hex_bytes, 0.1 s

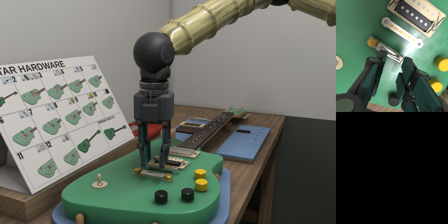R -31 275 692, -1 100 1, 99 1 -17, 28. Base. Camera 379, 0 24 97, 100 0 0

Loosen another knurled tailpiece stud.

7C386981A7F27FE5C6C0E800800800
